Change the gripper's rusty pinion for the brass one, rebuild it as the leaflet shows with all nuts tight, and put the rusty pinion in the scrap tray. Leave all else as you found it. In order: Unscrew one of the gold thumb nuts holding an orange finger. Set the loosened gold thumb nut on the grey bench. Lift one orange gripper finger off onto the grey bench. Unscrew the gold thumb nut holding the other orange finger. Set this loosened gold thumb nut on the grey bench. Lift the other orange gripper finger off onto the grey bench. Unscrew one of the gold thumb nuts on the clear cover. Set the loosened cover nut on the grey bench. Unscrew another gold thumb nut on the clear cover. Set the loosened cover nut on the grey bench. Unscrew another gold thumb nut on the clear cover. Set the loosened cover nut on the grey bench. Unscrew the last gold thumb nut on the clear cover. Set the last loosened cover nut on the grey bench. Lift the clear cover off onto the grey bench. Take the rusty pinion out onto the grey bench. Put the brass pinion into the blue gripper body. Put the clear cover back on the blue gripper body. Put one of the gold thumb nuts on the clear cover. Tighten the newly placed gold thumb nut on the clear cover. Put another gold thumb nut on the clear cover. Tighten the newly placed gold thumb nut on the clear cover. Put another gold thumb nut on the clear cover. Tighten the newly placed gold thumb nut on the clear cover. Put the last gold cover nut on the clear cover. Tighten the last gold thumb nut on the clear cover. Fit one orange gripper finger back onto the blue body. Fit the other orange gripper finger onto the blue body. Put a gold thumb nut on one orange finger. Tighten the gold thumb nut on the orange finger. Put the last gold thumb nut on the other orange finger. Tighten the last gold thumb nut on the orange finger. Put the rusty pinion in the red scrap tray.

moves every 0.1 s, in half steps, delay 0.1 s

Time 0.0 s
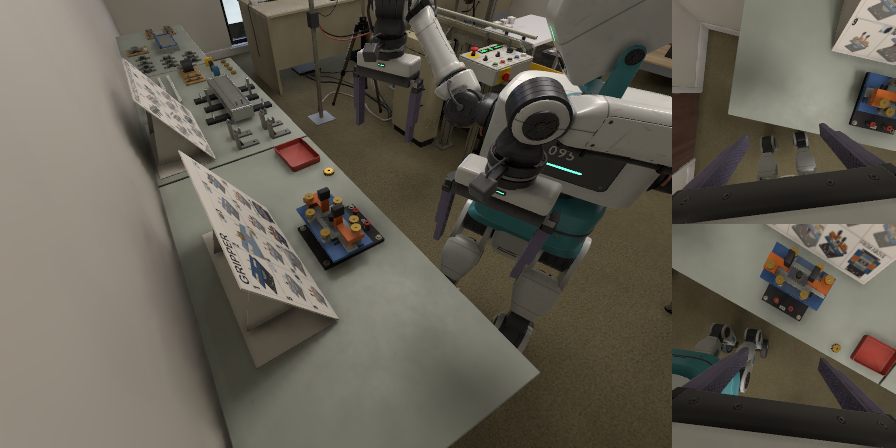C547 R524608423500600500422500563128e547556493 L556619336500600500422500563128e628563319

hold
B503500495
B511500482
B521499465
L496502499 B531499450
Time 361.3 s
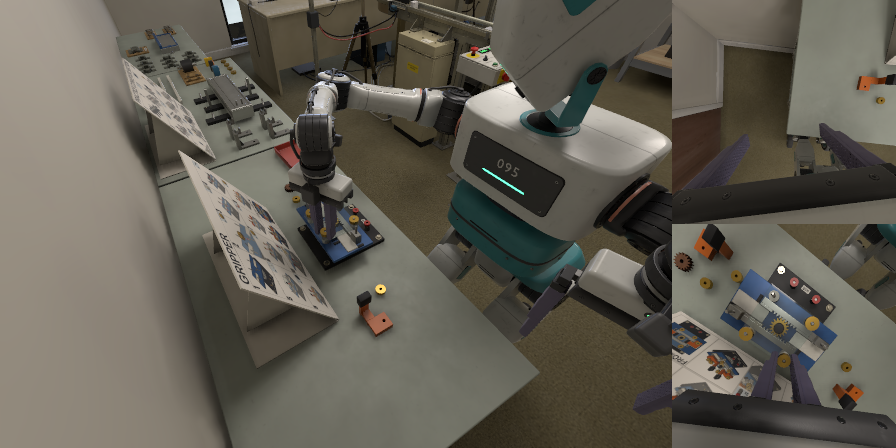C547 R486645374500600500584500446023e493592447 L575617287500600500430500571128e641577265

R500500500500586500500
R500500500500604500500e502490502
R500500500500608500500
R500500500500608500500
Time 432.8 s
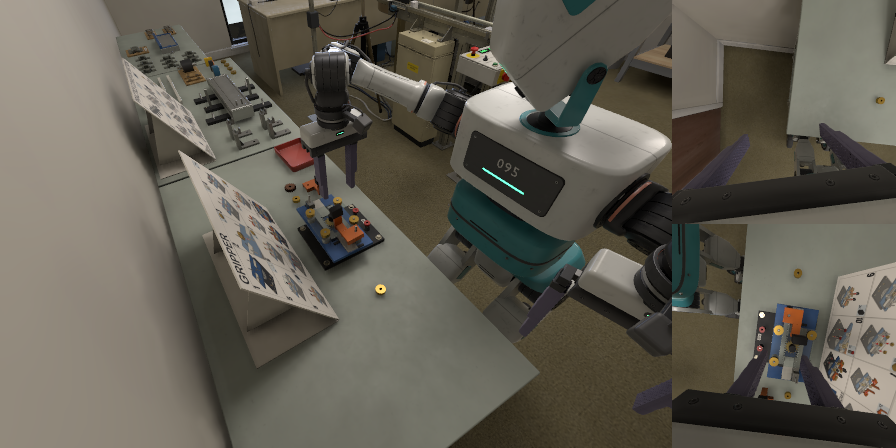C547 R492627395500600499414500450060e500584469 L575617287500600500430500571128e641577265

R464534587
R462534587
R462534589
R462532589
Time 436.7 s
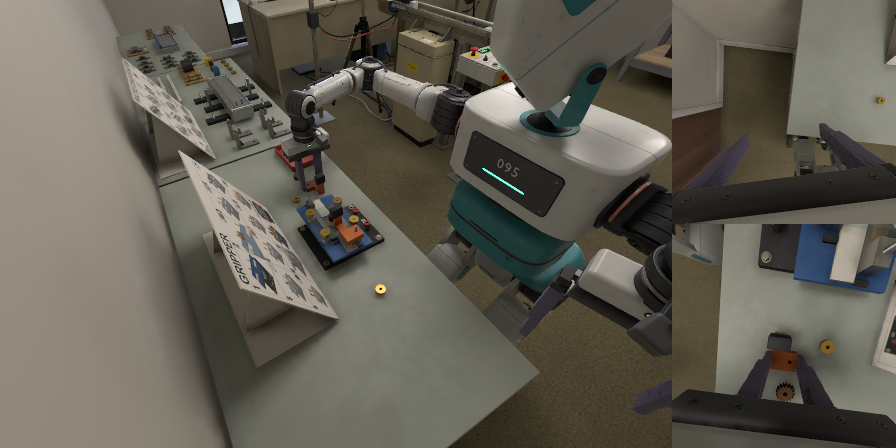C547 R472663442500600500414500450044e520604500 L575617287500600500430500571128e641577265

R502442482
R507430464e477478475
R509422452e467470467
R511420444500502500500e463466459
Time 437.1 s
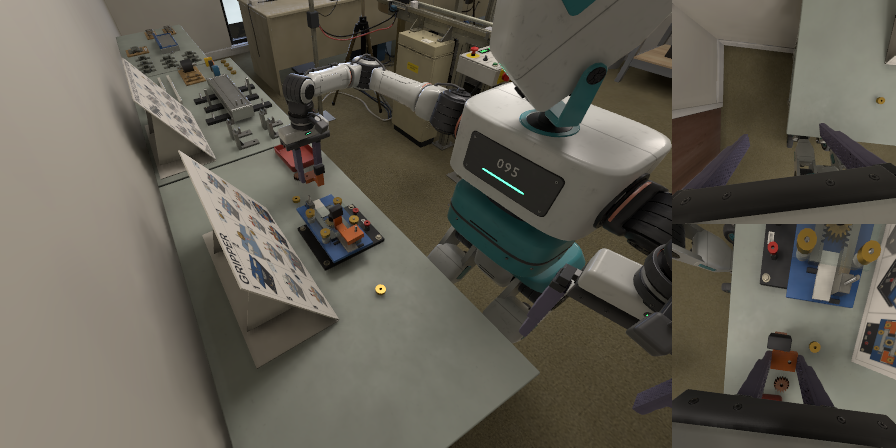C547 R473648435499600500414499450044e515600495 L575617287500600500430500571128e641577265

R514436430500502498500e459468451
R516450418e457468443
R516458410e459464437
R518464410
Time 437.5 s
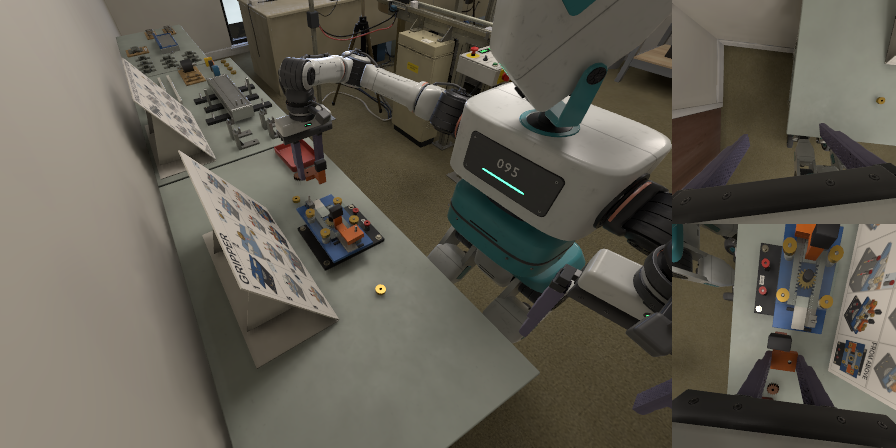C547 R477636418500600501413501450044e506593483 L575617287500600500430500571128e641577265

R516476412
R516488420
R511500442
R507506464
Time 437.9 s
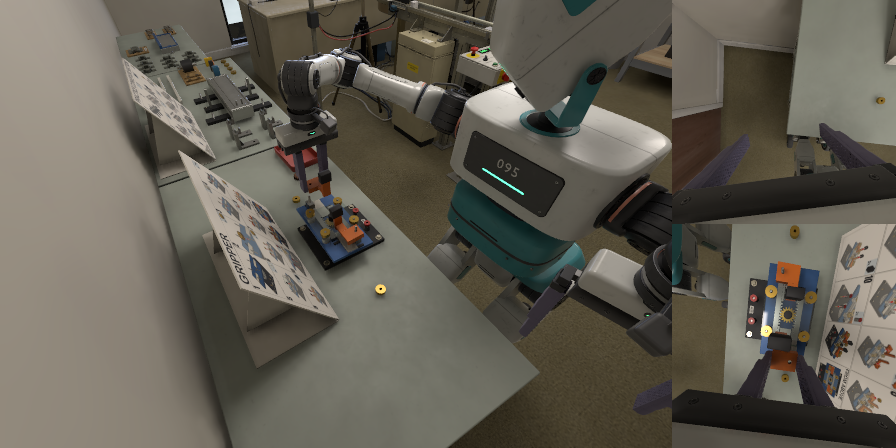C547 R480633401500600501413501450044e500588470 L575617287500600500430500571128e641577265

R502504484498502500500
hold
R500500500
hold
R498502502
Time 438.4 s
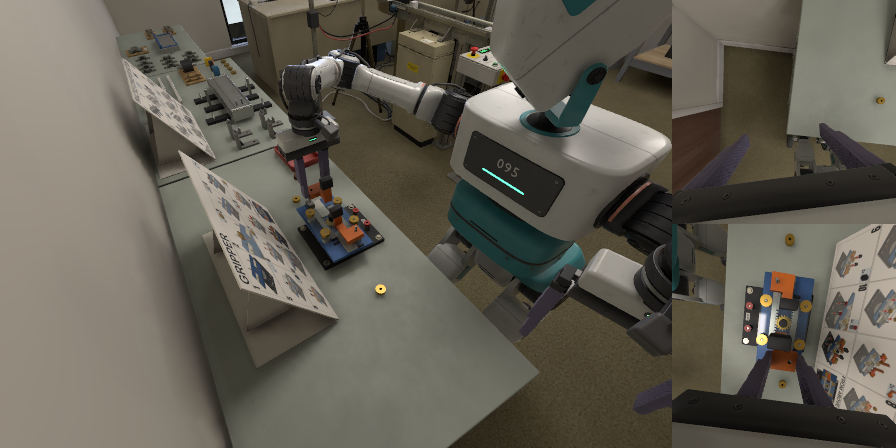C547 R480634399500600500413500451044e499588469 L575617287500600500430500571128e641577265

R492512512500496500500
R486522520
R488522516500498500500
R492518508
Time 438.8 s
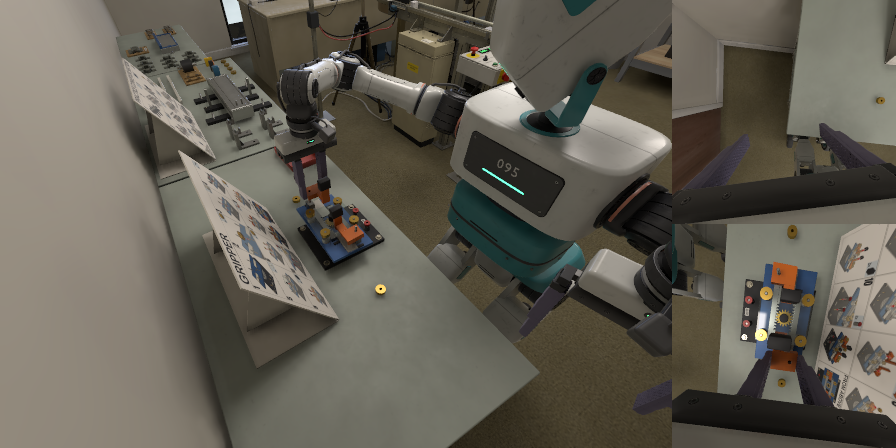C547 R478638402500600500414500449044e500590471 L575617287500600500430500571128e641577265

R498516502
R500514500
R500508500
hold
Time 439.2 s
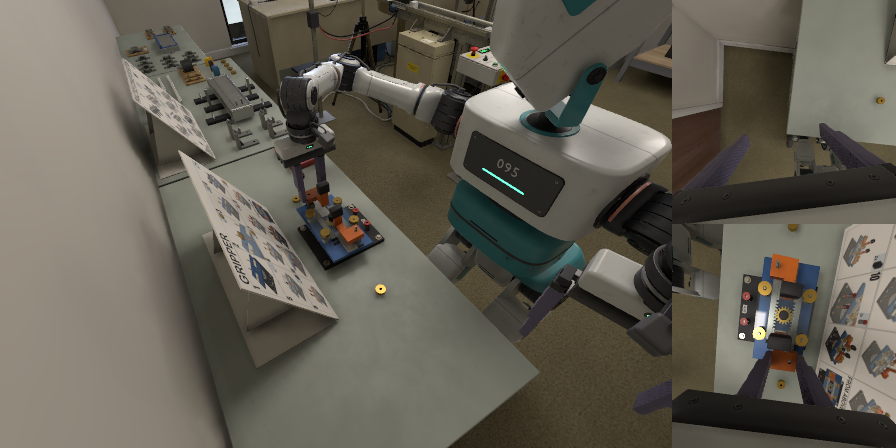C547 R478641402500600500414500449044e500591472 L575617287500600500430500571128e641577265

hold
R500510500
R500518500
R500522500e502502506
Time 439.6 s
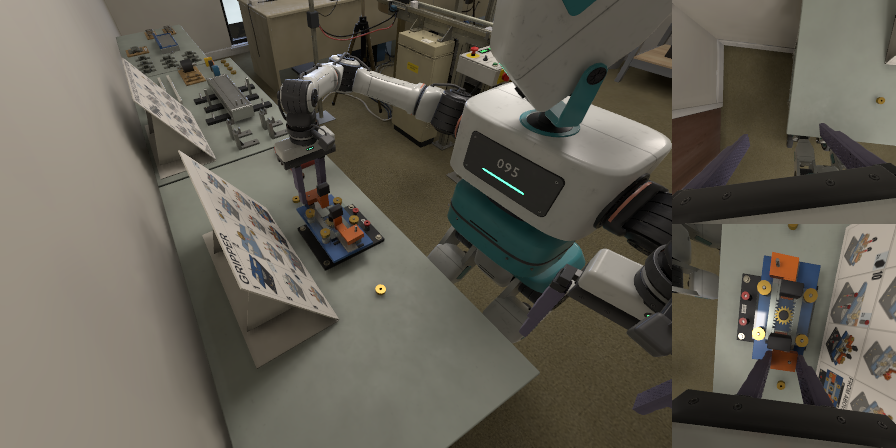C547 R478643402500600500414500449044e500592472 L575617287500600500430500571128e641577265

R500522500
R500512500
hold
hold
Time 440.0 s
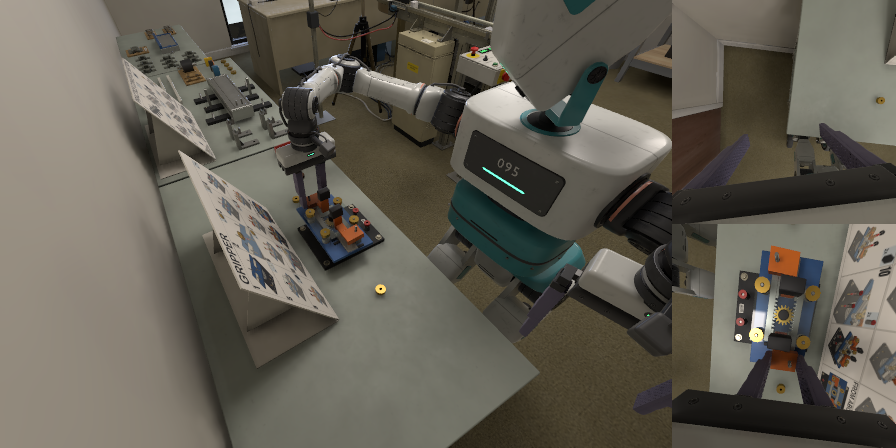C547 R478645402500600500414500449044e500592473 L575617287500600500430500571128e641577265

R500502500500500500513
hold
hold
hold
R500484500
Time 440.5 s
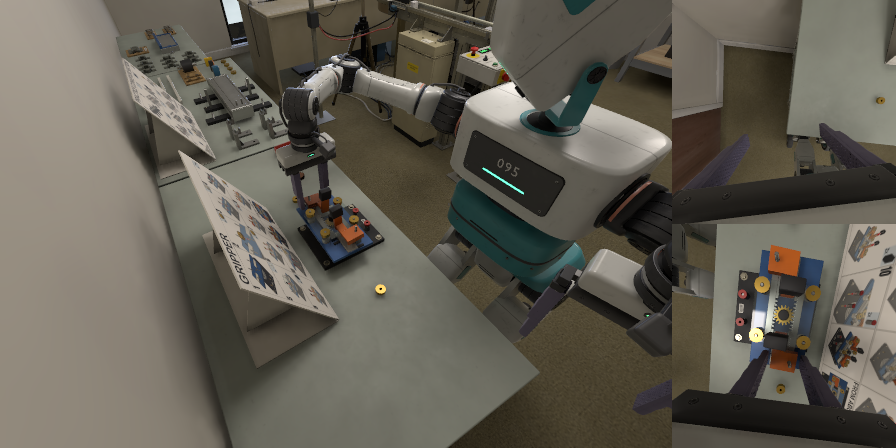C547 R478646402500600500414500449057e500593473 L575617287500600500430500571128e641577265

R500456500
R500446500
R502458500
R504456498500500500479
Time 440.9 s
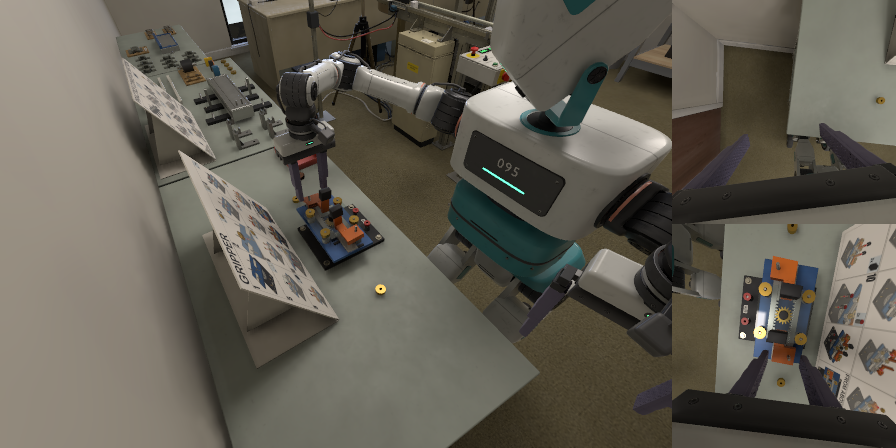C547 R478636403500600500414500449057e500590471 L575617287500600500430500571128e641577265

R506436490500502500500e502466484
R519434468500504500500e503448470
R539460443500506500500e497454454
R554486423500506500500e491468444
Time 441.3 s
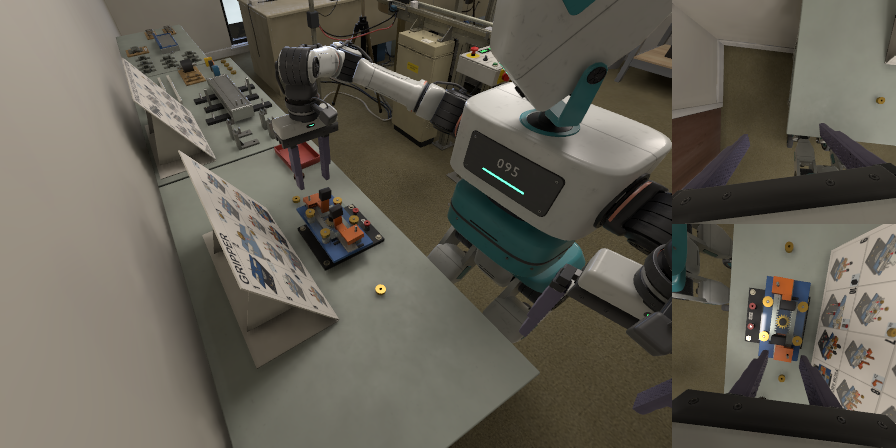C547 R482625396500600500412500452038e500581465 L575617287500600500430500571128e641577265

R558500417500506500500e489478438
R558504415500506500500e492478432
R560506415500506500500e496478430
R558516417498506498500e496486430
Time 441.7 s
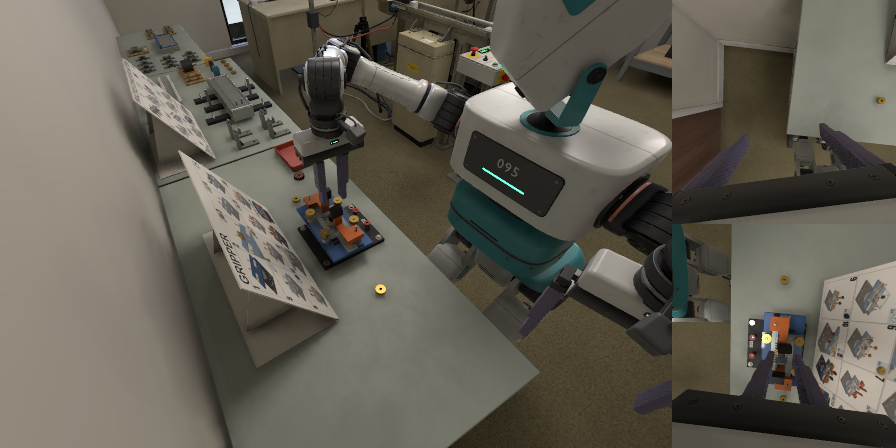C547 R495625377499600501410500456036e498576450 L575617287500600500430500571128e641577265

R554534421498504498500e495496434
R548552429498504500500
R545562435498506500500
R543570439498506500500
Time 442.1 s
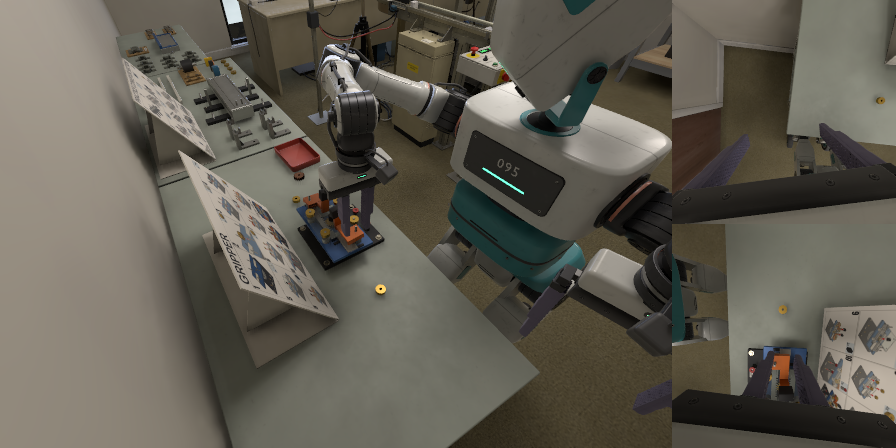C547 R508637360500600500408500460036e497576435 L575617287500600500430500571128e641577265

R539574441498506500500
R537576445
R533576451498504500500
R525566463498506500500
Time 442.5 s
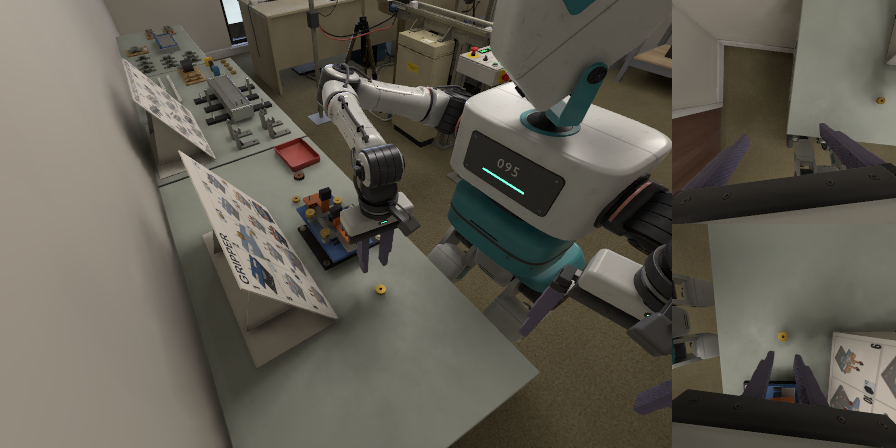C547 R515654348500600500407500464036e497583422 L575617287500600500430500571128e641577265

R517546474
R510526484
R504510494
hold
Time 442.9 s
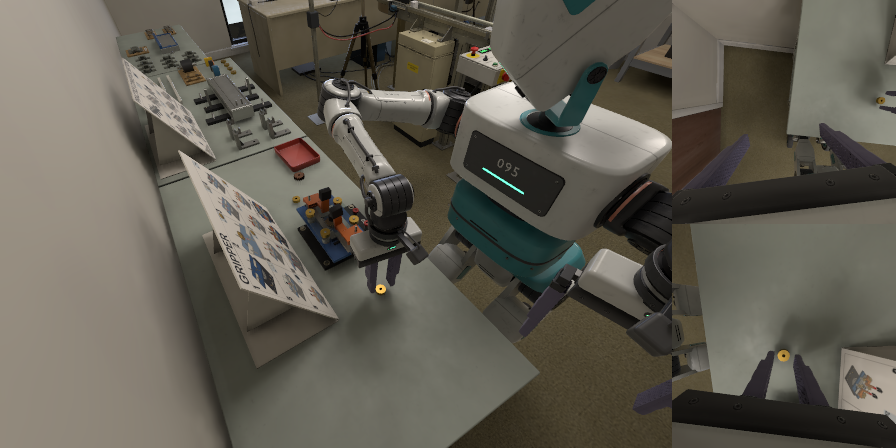C547 R517659346500600500406500465036e497586418 L575617287500600500430500571128e641577265

hold
hold
R500512500
R500522500
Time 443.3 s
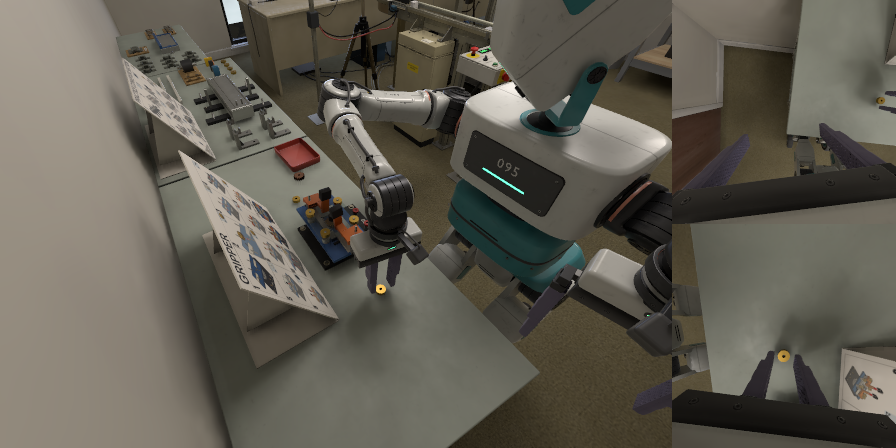C547 R517660346500600499406499465036e497586418 L575617287500600500430500571128e641577265

R500528500
R500526500
R500516500
R500504500
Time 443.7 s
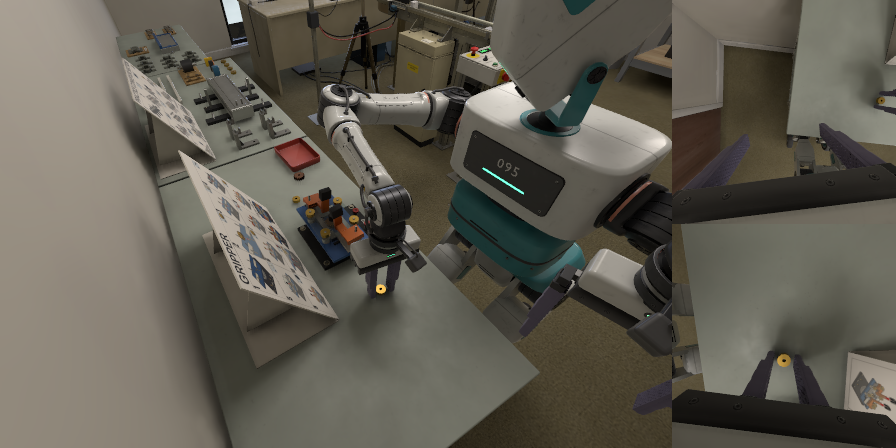C547 R517665346500600500407500465036e496589418 L575617287500600500430500571128e641577265

hold
R500500500500500500464
hold
hold
hold
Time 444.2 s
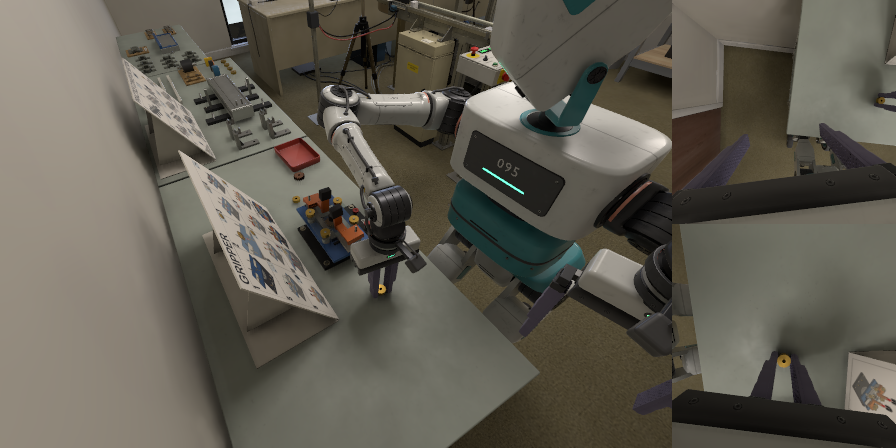C547 R517665346500600499407500465022e496589418 L575617287500600500430500571128e641577265

hold
hold
R500480500
R498462502500494500500
R494452512500466500500
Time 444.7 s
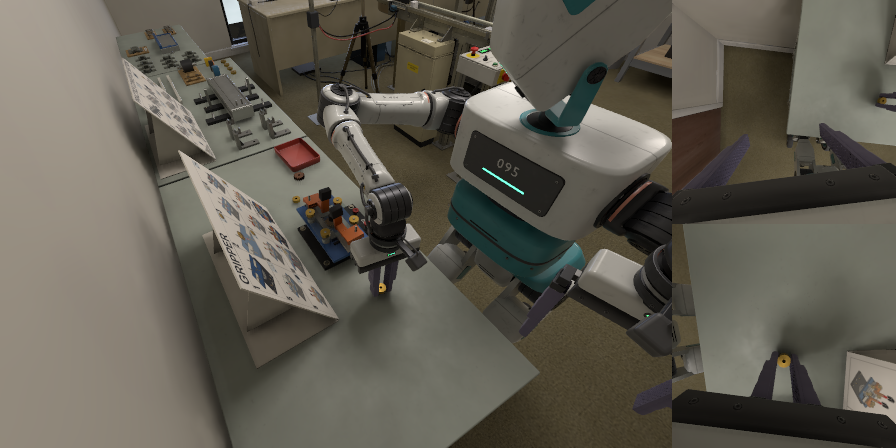C547 R517661346500600499407499463022e497587418 L575617287500600500430500571128e641577265

R492452522502434498500e497486524
R489450528502416500500e497486526
R487446530500408500500e497488528
R487446530500404500500e497490530
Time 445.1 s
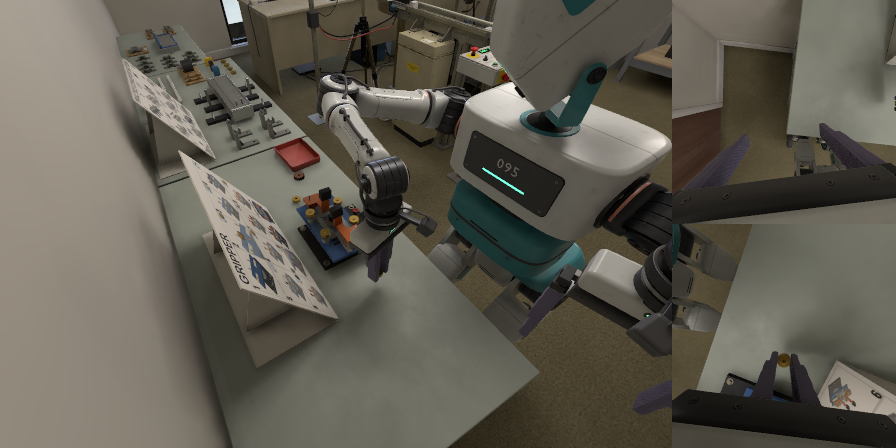C547 R515649351500600500443500418022e496585424 L575617287500600500430500571128e641577265

R487446532500402500500e497492528
R485448534500402500500e497492530
R483450538502404500500
R483452540502404500500
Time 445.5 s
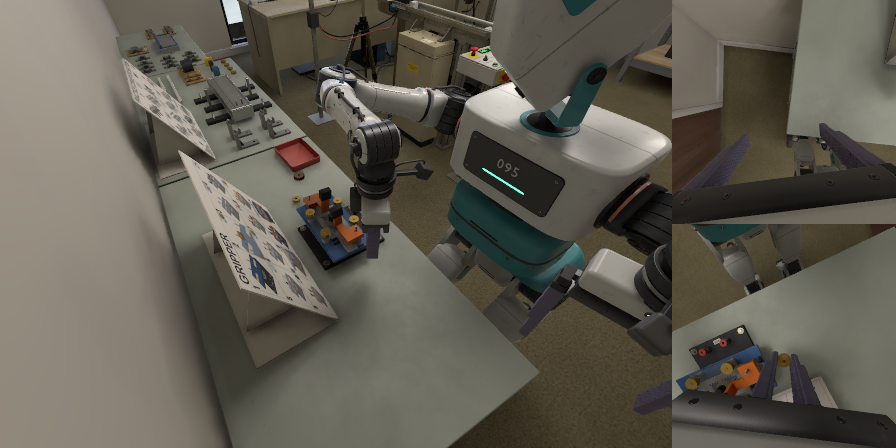C547 R512638359500600500514500401022e495583431 L575617287500600500430500571128e641577265

R483454540500402500500e499494532
R483458540500402500500e503482538
R483462540500404500500e507474540
R481476540500412500500e507480542
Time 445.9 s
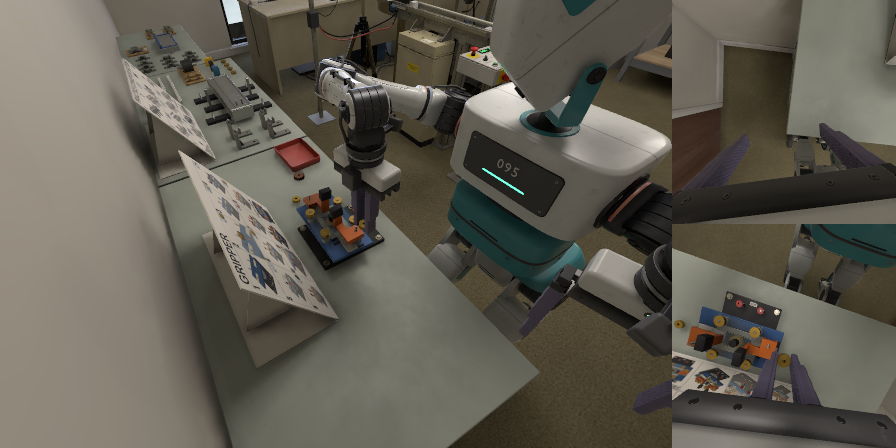C547 R507628368500600500582499442022e496580439 L575617287500600500430500571128e641577265

R483492540500422500500e501500538
R487502532502440500500
R492506520502462500500
R496504508500482500500
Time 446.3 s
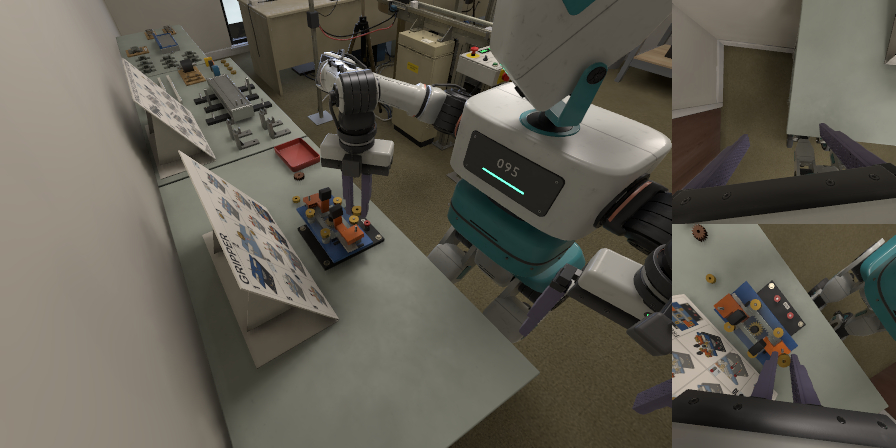C547 R505628374500600500597500478022e495581446 L575617287500600500430500571128e641577265

hold
hold
R500500500
R500504500
R498528496
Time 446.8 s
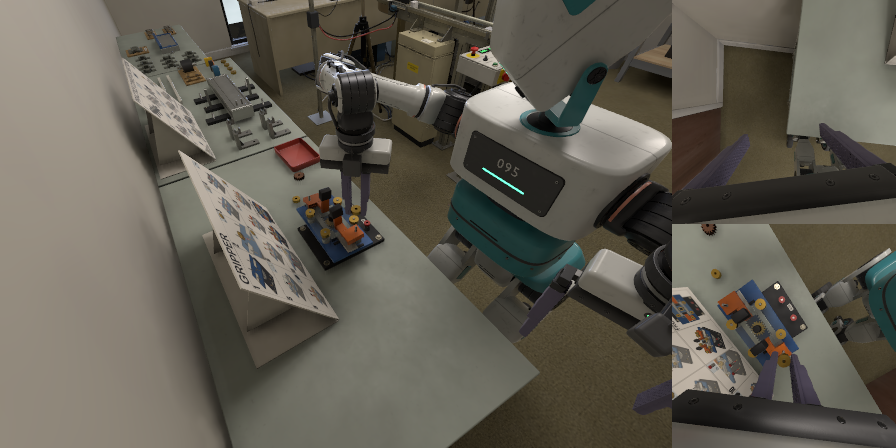C547 R505628375500600500598500478022e495582446 L575617287500600500430500571128e641577265

R498550490
R498546492
R500528498
R500518500500500502500
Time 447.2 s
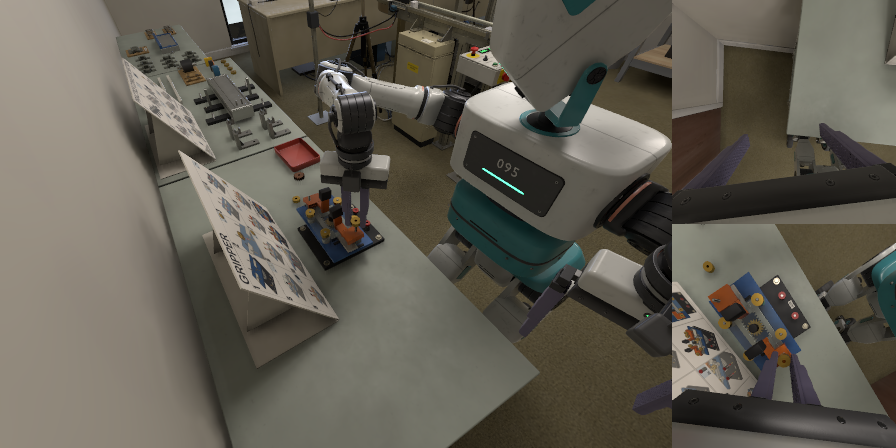C547 R504637373501600500598499478022e494586446 L575617287500600500430500571128e641577265

R500516500
R500516500e500500504
R500514500
R500508500
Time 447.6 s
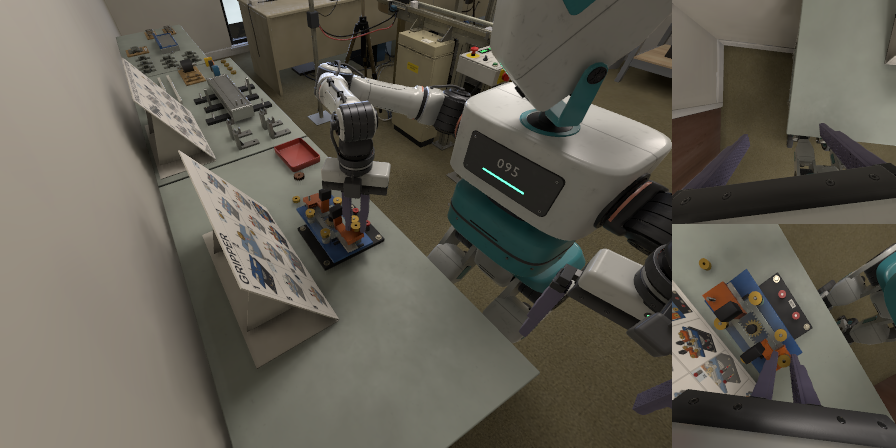C547 R504641373500600500598500478022e494587446 L575617287500600500430500571128e641577265

hold
hold
R500502500500546500500
R500502500500590500500
R500502500500606500500e506482504
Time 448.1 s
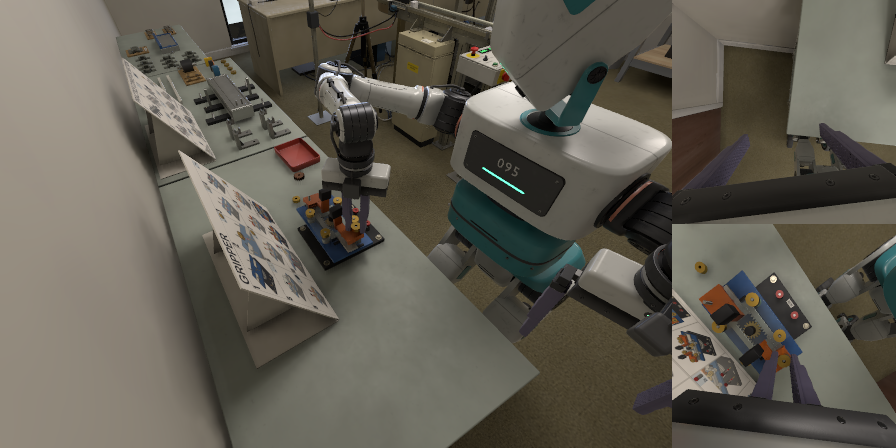C547 R504641373500600500590500456022e494586446 L575617287500600500430500571128e641577265

R500502500500608500500
R500502500500610500500
R498502500500608500500e506482502
R498502500500608500500
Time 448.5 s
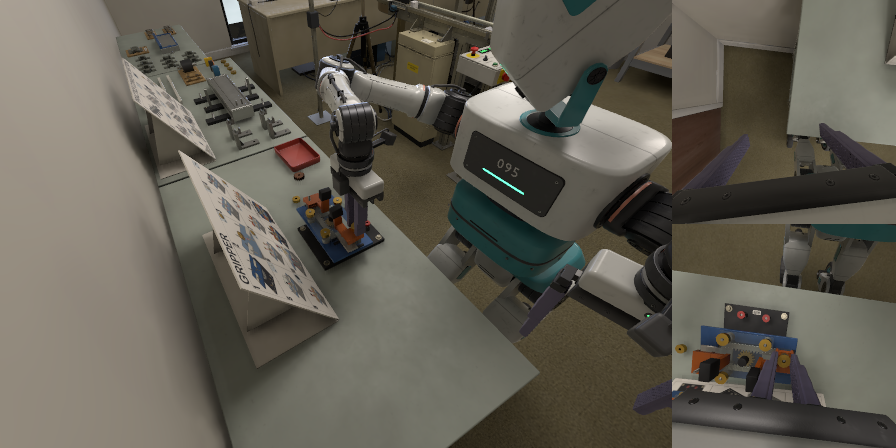C547 R505641373500600500530500405022e495583447 L575617287500600500430500571128e641577265

R498502500500608502500
R500502500500608502500e506484500
R500502502500608500500
R500502502500608500500e508480502
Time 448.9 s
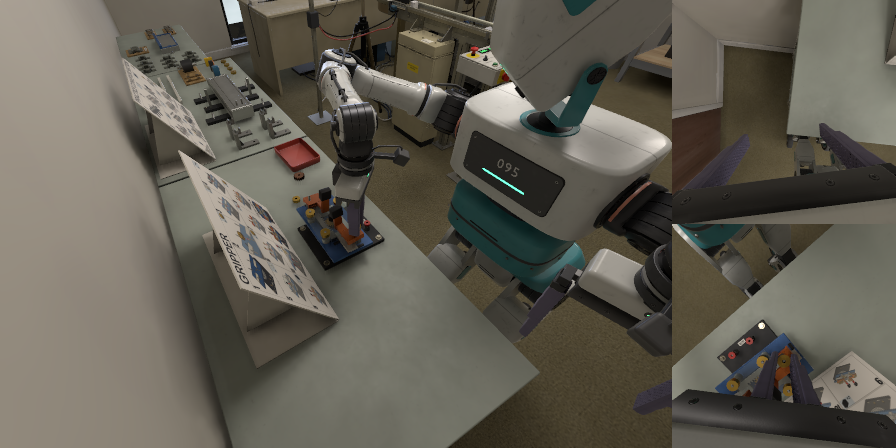C547 R505641373500600500451500413022e496579448 L575617287500600500430500571128e641577265

R500502502502608500500
R500502500502608500500
R500502500500608500500e508480500
R500502500500608500500
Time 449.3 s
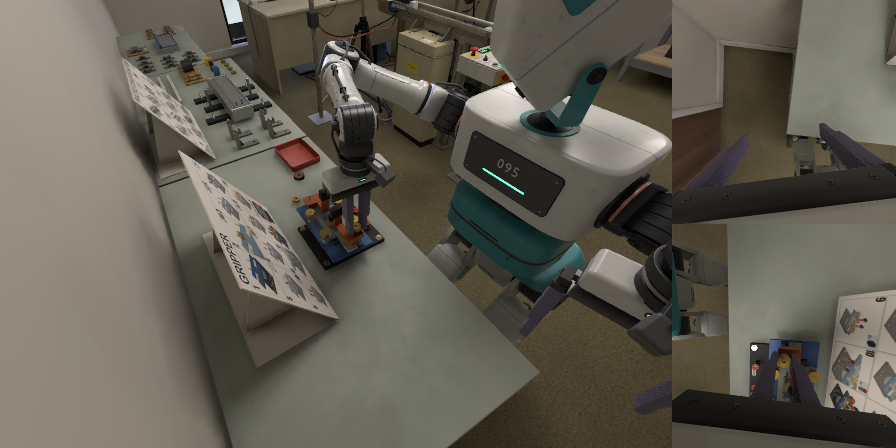C547 R504641373500600500403500477022e498575448 L575617287500600500430500571128e641577265

R500502500500608500500e510480500
R500502500500608500500
R500502500500608500500e510478500
R500502500500608500500
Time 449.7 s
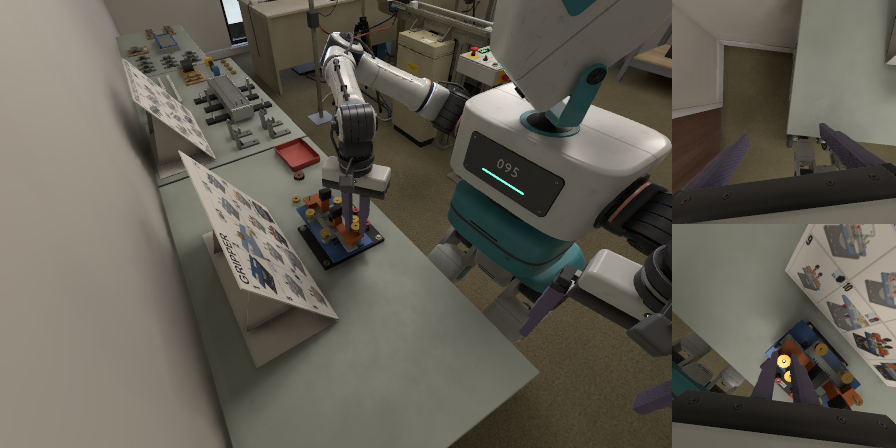C547 R504641373500600500417500555022e500571448 L575617287500600500430500571128e641577265

R500502500500608500500e512476500
R500502500500608500500
R500502500500608500500e514476498
R500502500500608500500
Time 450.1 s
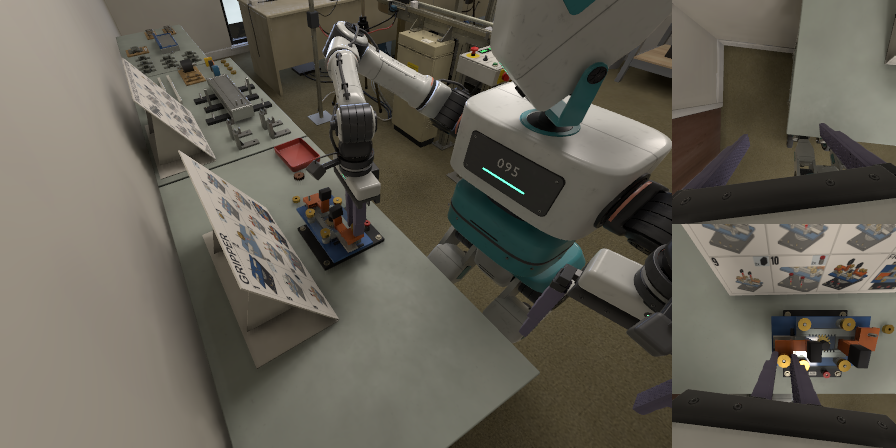C547 R504641373500600500483500599022e503566448 L575617287500600500430500571128e641577265

R502502500500608500500e516474496
R502502500500608500500
R500502500500600500510
R500502500500562500507e512484496
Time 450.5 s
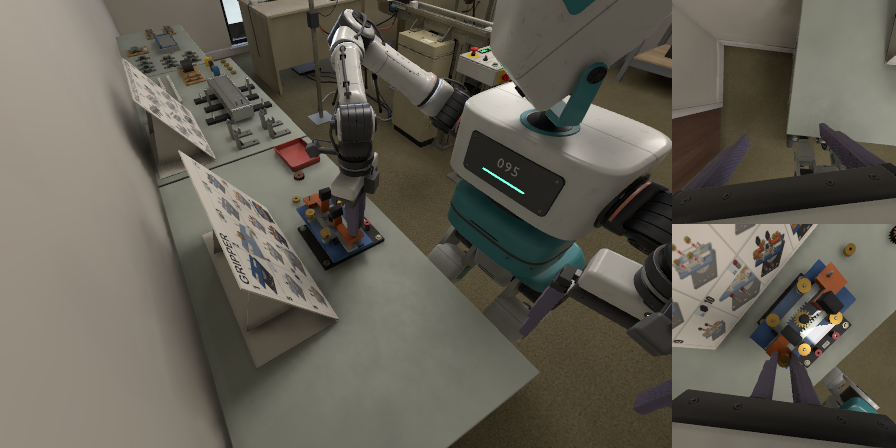C547 R504641373500600500560500580022e506561447 L575617287500600500430500571128e641577265

R500502498500522500500
R500500498
R500498500500492500500
R500498500500450500500
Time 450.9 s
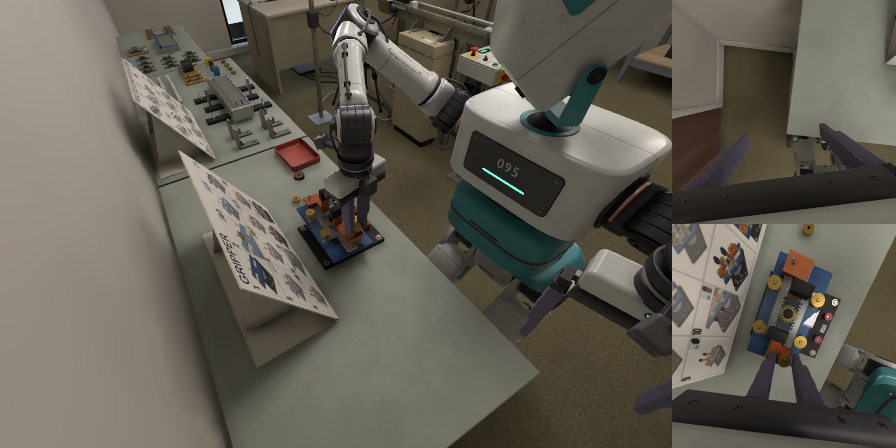C547 R504641373500600500572500569029e507560447 L575617287500600500430500571128e641577265

R500500500500408500500e484522506
R500502500500390500500
R500500500500386500500e484526504
R500500500500386500500
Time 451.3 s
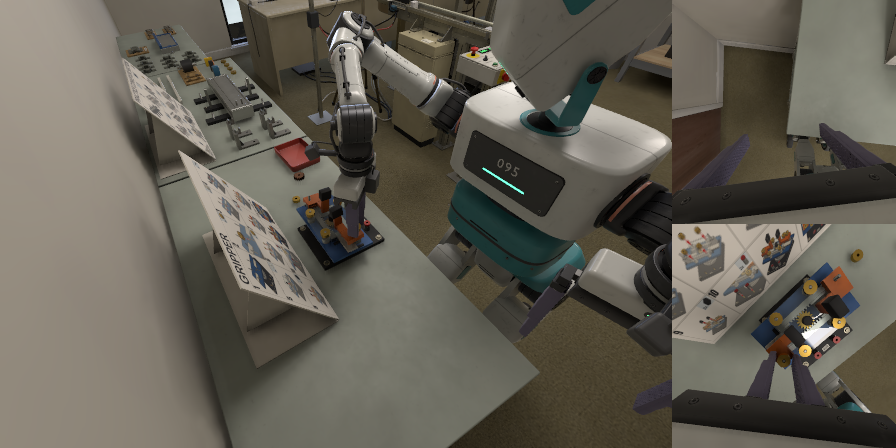C547 R505641373500600500515500599029e503565448 L575617287500600500430500571128e641577265

R500500500500386500500e486524502
R498500500500386500500
R500500500500386500500
R500500500500386500500e490520498
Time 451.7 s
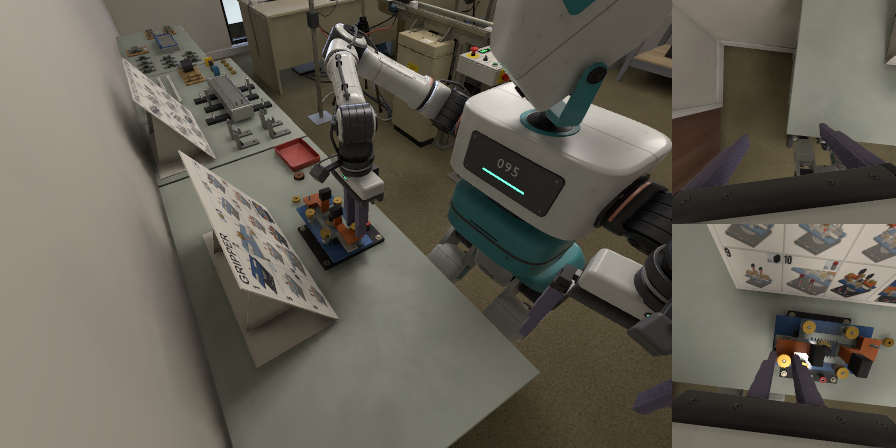C547 R504641373500600500434500575029e500571448 L575617287500600500430500571128e641577265

R500500500502386500500
R500500500502386500500
R500502500500386500500e492520500
R500502500500386500500
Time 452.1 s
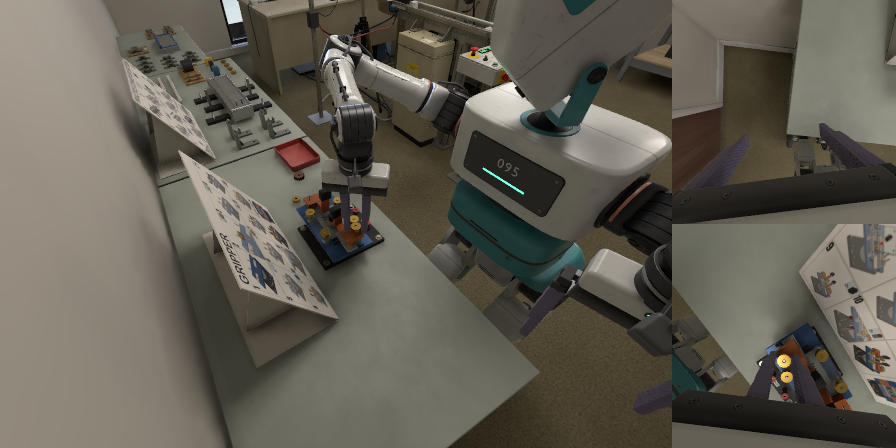C547 R504641373500600500400500499029e498575448 L575617287500600500430500571128e641577265

R500500500500386500500e492518500
R500500500500386500500
R500500500500386500500e494516500
R500500500500386500500
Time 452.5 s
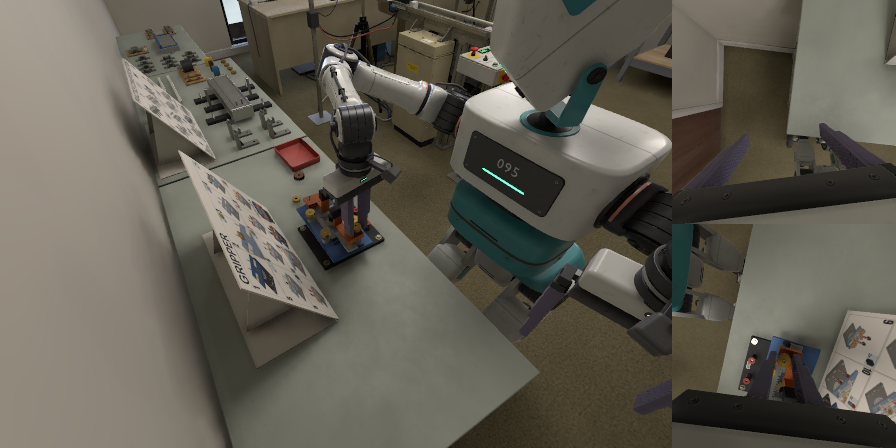C547 R504641373500600500436500423029e496579447 L575617287500600500430500571128e641577265

R500500500500386500500
R500500500500386500500e494514500
R500500500500386500500
R500500500500386500500
